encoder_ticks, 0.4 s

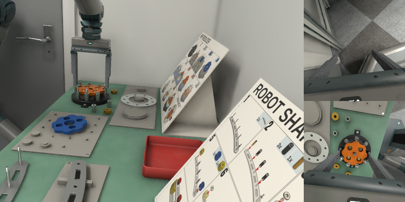R joints 114 -1 -112 102 -69 65 4, 480 108 911, 0 0 -100, -100 0 0, 106. L joints -26 5 -11 83 0 -30 1, 287 191 298, 44 -10 -89, -20 -98 1, 128. Torso joints 625. Camera 728 -851 1218, -2 94 -35, 100 5 8
3342,2040,777,3211,1258,2791,2092,106,1757,2108,1922,2990,2050,1711,2056,128,625

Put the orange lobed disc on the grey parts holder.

3335,2036,767,3213,1248,2779,2097,106,1757,2108,1922,2989,2050,1711,2056,128,625
